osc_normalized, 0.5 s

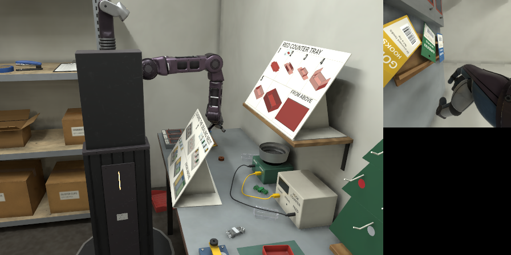R 194 -586 83, 15 -66 -74, 99 15 7, 22, tips 14 15 92, 13 64 93, 5 37 62, -8 34 55, -18 33 50. Base. Camera -1323 12 705, 90 -25 -35, -26 -96 1

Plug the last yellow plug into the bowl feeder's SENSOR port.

[0.237, 0.289, -0.068, 0.172, -0.154, -0.654, -0.19, 0.001, -0.060, 0.059, 0.004, 0.041, 0.047, 0.000, 0.000, 0.000, 0.000, 0.000, 0.000, 0.000, 0.000, 0.000, 0.000, 0.000, 0.000]
